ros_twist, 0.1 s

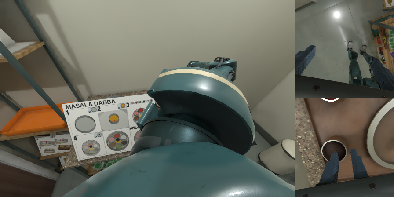R 50 -786 924, 0 -1 -100, 70 71 -1, 24. L 439 330 1263, 0 0 -100, 0 -100 0, 110. Base. Head -66 43. Camera 63 -76 1438, 30 -67 -68, -91 -41 0

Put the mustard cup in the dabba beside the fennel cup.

right_twist: {linear: {x: 0.006, y: -0.003, z: -0.020}, angular: {x: 0.00, y: 0.00, z: 0.00}}
right_gripper: {position: 0.024}
left_twist: {linear: {x: 0.000, y: 0.000, z: 0.000}, angular: {x: 0.00, y: 0.00, z: 0.00}}
left_gripper: {position: 0.110}
cmd_vel: {linear: {x: 0.000, y: 0.000}, angular: {z: 0.00}}
head: {pan: 0.00, tilt: 0.00}
